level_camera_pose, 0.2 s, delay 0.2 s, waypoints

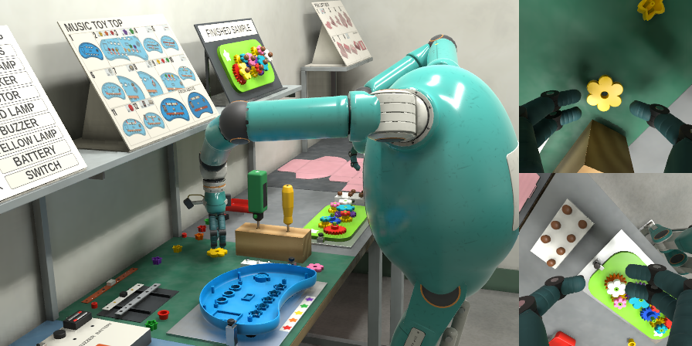R 308 554 2102, 0 100 0, 40 0 -92, 43, tips 0 -31 130, 12 29 131, -12 30 131. L -135 643 1749, 0 100 0, -14 0 99, 55, tips 0 37 134, 12 -35 135, -12 -36 135. Base. Camera 677, -1 25 97, 100 3 0
R577639775500600500540500408043t500500500i500500500m500500500 L466661687500600500486500599055t500500500i500500500m500500500 B500500500

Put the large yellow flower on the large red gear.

R577639776500600500541500409044i500499500 L467661686500600500486500599056t500500499 B500501500
